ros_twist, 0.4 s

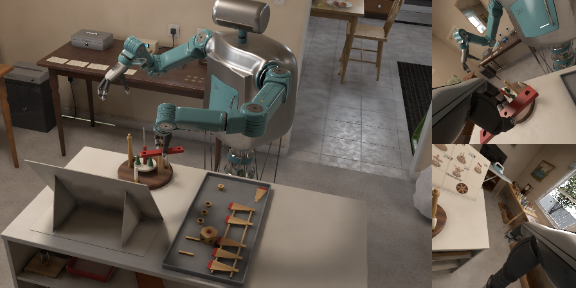R 484 -295 230, 0 0 -100, 100 0 0, 96, tips 15 -12 123, 21 106 124, 4 106 125. L 510 177 219, 2 -1 -100, 25 97 0, 21, tips 15 -27 124, 21 -63 126, 4 -64 125. Base. Camera 1205 1465 1157, -50 -69 -53, -83 56 6

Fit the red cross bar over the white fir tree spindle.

right_twist: {linear: {x: 0.000, y: 0.000, z: 0.000}, angular: {x: 0.00, y: 0.00, z: 0.00}}
right_gripper: {position: 0.096}
right_thumb: {thumb_x: 0.000, thumb_y: 0.000, thumb_z: 0.000}
right_index: {index_x: 0.000, index_y: 0.000, index_z: 0.000}
right_middle: {middle_x: 0.000, middle_y: 0.000, middle_z: 0.000}
left_twist: {linear: {x: -0.020, y: -0.216, z: 0.071}, angular: {x: 0.00, y: 0.01, z: -0.73}}
left_gripper: {position: 0.006}
left_thumb: {thumb_x: 0.000, thumb_y: 0.000, thumb_z: 0.000}
left_index: {index_x: 0.000, index_y: 0.000, index_z: 0.000}
left_middle: {middle_x: 0.000, middle_y: 0.000, middle_z: 0.000}
cmd_vel: {linear: {x: 0.000, y: 0.000}, angular: {z: 0.000}}
